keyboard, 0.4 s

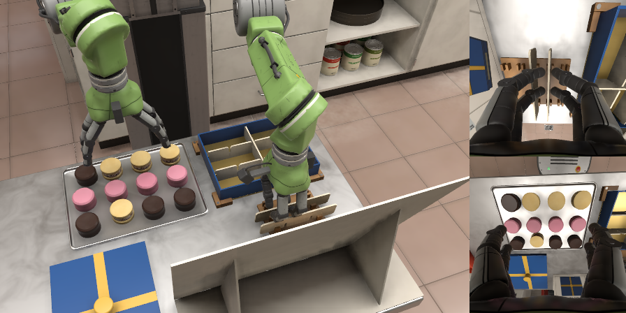R -201 619 582, 0 100 0, 95 0 32, 126, tips 18 -74 147, 18 74 147, -18 74 147, -18 -74 147. L 97 704 502, 0 100 0, -31 0 95, 9, tips 19 13 147, 18 -12 146, -18 -11 146, -18 13 146. Base. Camera 1630, 1 75 67, 100 -1 0

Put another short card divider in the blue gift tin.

L> x4 thumb 0 -4 0 index 0 4 0 middle 0 4 0 ring 0 -3 0
